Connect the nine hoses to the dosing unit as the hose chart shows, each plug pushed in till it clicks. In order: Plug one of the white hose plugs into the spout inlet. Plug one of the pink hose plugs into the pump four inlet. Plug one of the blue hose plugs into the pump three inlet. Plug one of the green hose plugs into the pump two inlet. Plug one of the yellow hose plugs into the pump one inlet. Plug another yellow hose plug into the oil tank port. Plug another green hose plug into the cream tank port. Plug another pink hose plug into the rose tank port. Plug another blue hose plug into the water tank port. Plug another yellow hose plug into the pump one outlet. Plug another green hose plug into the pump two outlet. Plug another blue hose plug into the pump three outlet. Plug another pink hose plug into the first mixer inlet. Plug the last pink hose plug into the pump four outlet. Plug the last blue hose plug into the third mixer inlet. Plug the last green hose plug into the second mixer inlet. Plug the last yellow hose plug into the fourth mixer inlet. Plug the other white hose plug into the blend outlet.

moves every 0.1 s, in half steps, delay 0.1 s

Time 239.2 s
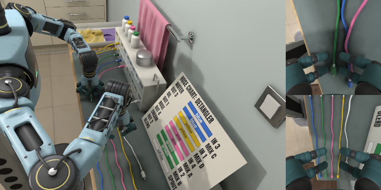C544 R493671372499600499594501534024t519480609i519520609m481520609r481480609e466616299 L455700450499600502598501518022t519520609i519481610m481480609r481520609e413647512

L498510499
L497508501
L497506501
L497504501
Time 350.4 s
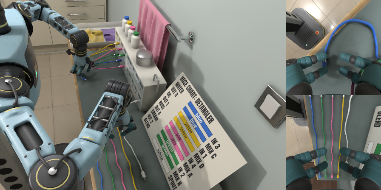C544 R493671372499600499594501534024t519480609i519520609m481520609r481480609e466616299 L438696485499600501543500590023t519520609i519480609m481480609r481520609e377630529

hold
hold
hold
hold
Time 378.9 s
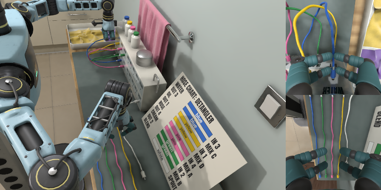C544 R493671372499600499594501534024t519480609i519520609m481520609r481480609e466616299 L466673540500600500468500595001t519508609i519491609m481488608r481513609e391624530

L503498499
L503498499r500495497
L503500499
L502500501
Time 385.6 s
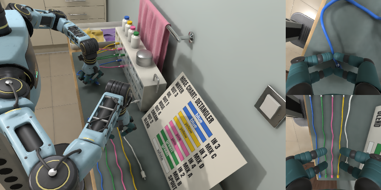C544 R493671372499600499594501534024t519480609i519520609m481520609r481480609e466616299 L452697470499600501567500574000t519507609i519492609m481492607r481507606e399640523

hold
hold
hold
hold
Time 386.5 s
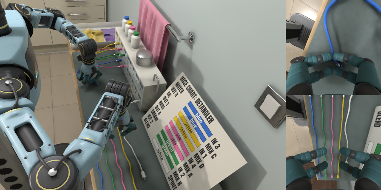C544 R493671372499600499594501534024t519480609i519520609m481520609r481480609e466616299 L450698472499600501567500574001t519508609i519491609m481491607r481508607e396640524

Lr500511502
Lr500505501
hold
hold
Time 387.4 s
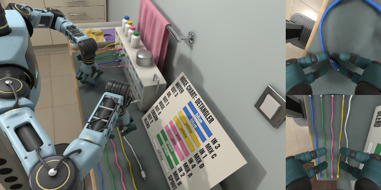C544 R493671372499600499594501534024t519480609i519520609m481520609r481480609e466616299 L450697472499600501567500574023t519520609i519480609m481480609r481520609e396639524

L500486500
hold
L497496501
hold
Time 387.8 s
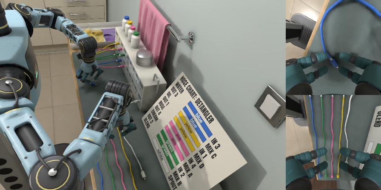C544 R493671372499600499594501534024t519480609i519520609m481520609r481480609e466616299 L451695472499600501567500574024t519520609i519480609m481480609r481520609e397639524

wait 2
L498498499500494500500
L496500498500488500500
L496500498500482500500
L495502497500478500500
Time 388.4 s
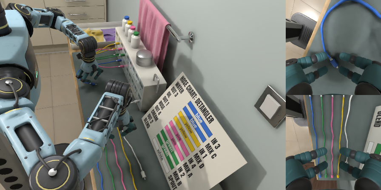C544 R493671372499600499594501534024t519480609i519520609m481520609r481480609e466616299 L451695472499600501565500576024t519520609i519480609m481480609r481520609e396639524

L495502497500472500500
L493502497501466503500
L491502496501460503500
L491504496501458503500
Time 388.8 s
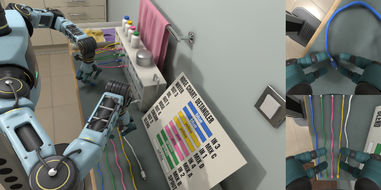C544 R493671372499600499594501534024t519480609i519520609m481520609r481480609e466616299 L450696471498600501553500585024t519520609i519480609m481480609r481520609e396640524

L491504496500458500500
L493504497500460500500
L493502497500466500500
L495502496502470501500
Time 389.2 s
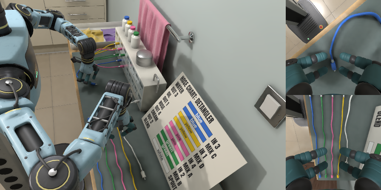C544 R493671372499600499594501534024t519480609i519520609m481520609r481480609e466616299 L448696471497600500530501595024t519520609i519480609m481480609r481520609e396641524

L495502497502476501500
L496502498500482500500
L496500498500490500500
hold
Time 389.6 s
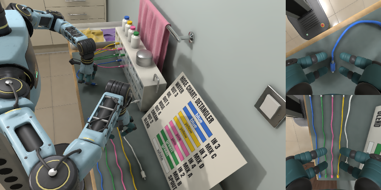C544 R493671372499600499594501534024t519480609i519520609m481520609r481480609e466616299 L448697470497600500515500599024t519520609i519480609m481480609r481520609e395642523

L498498499500498500500
hold
hold
L497500501
L497506501500502500500
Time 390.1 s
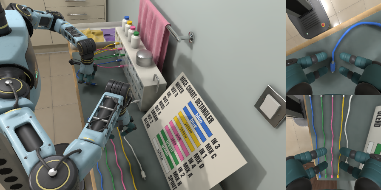C544 R493671372499600499594501534024t519480609i519520609m481520609r481480609e466616299 L448697470497600500513500599024t519520609i519480609m481480609r481520609e395642523

L496510500
L496514498500502500500
L496512498
L496508498
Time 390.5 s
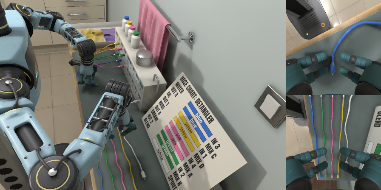C544 R493671372499600499594501534024t519480609i519520609m481520609r481480609e466616299 L447699470497600500513500599024t519520609i519480609m481480609r481520609e395642523

L497508501
L497510501
L497512501
L498510499
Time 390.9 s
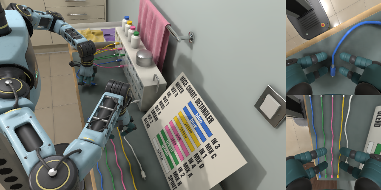C544 R493671372499600499594501534024t519480609i519520609m481520609r481480609e466616299 L447700470496600500514500599024t519520609i519480609m481480609r481520609e395643523

L498506499
L500504500
L499504502
L500504500
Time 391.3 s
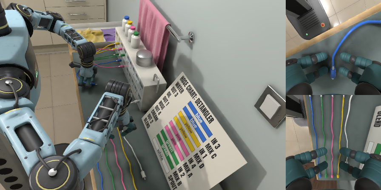C544 R493671372499600499594501534024t519480609i519520609m481520609r481480609e466616299 L447702470496600500514500599024t519520609i519480609m481480609r481520609e395643523

L498504499
L498504499
L498506499
L498500499r500499500
hold
Lm500500501
hold
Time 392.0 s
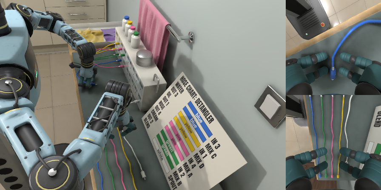C544 R493671372499600499594501534024t519480609i519520609m481520609r481480609e466616299 L447702470497600500514500599024t519520609i519480609m481480609r481520609e395644523

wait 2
Lt500495500i500505500m500505501r500495501
Lm500505500r500495500
Lt500495500i500505500m500505500r500495500
Lt500495500i500505500m500505500r500495500
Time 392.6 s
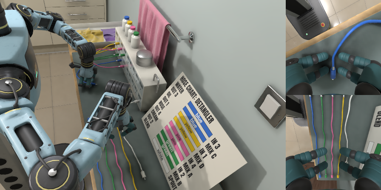C544 R493671372499600499594501534024t519480609i519520609m481520609r481480609e466616299 L447702470497600500514500599017t519517609i519483609m481483609r481516609e395644523

Lt500495500i500505500m500505500r500495500
Lt500495500i500505500m500501500r500495500
Lt500495500i500505500m500499500r500501500
Lt500495500i500505500
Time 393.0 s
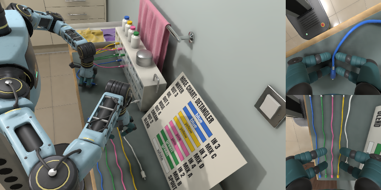C544 R493671372499600499594501534024t519480609i519520609m481520609r481480609e466616299 L447702470497600500514500599006t519511609i519489609m481486610r481513610e395643523

Lt500495500i500505500
Lt500494499i500506499
Lt500498498i500503498m500502499r500498499
L497502501t500496496i500505495m500505497r500494497
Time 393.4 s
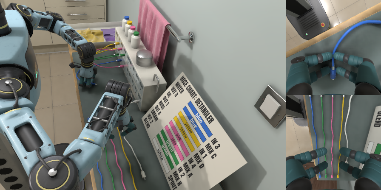C544 R493671372499600499594501534024t519480609i519520609m481520609r481480609e466616299 L447702470497600500514500599000t519507611i519491611m481485609r481514609e395644523

Li500506495m500506497
L498502499
L498502499
hold
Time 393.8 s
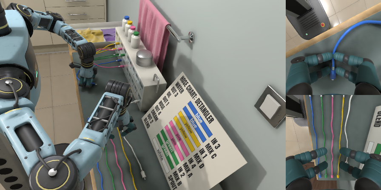C544 R493671372499600499594501534024t519480609i519520609m481520609r481480609e466616299 L447702470497600500514500599000t519507610i519492610m481487608r481512608e395644523

hold
hold
hold
L498504499
hold
L498502499
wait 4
Li500505497
Lm500504499
Lt500497498r500496499
Lm500503499
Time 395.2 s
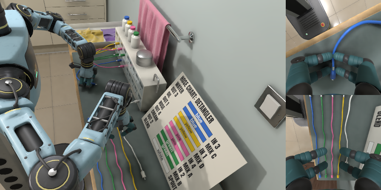C544 R493671372499600499594501534024t519480609i519520609m481520609r481480609e466616299 L447702470497600500514500599000t519507610i519492610m481487608r481512608e395644522

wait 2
L498496499
L498494499
L497490501
L497490501
hold
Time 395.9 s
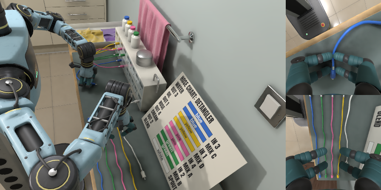C544 R493671372499600499594501534024t519480609i519520609m481520609r481480609e466616299 L447701470497600500514500599000t519507610i519492610m481487609r481512609e395643523

hold
L500498500
hold
hold
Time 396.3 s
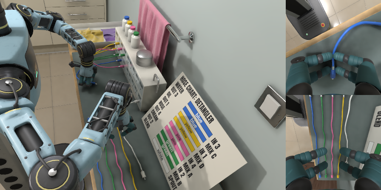C544 R493671372499600499594501534024t519480609i519520609m481520609r481480609e466616299 L447701470497600500514500599000t519507610i519492610m481487609r481512609e395643523

hold
hold
hold
hold
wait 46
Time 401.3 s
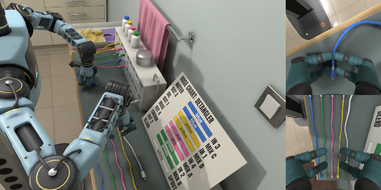C544 R493671372499600499594501534024t519480609i519520609m481520609r481480609e466616299 L447701470497600500514500599000t519507610i519492610m481487609r481512609e395643523

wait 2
L498502499
L497506501
L497508501
L497508501
L498506499
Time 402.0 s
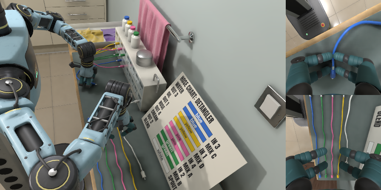C544 R493671372499600499594501534024t519480609i519520609m481520609r481480609e466616299 L447702470496600500514500599000t519507610i519492610m481487609r481512609e395643523

L498504499
hold
L498500499
Lr500497498
